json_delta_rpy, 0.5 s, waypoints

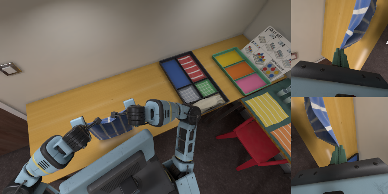R 479 -123 1208, 54 0 -84, 84 -1 54, 1. L 482 111 1205, 54 -1 -84, -84 1 -54, 2. Base. Camera 167 -47 1943, 41 -22 -89, -41 -91 4

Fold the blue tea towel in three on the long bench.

{"right": {"position": {"x": 19.6, "y": 0.1, "z": -8.1}, "rotation": {"roll": -0.1, "pitch": 0.6, "yaw": 0.1}, "grip": 0.00}, "left": {"position": {"x": 18.9, "y": 0.5, "z": -9.3}, "rotation": {"roll": 0.0, "pitch": 0.4, "yaw": 0.5}, "grip": 0.00}}
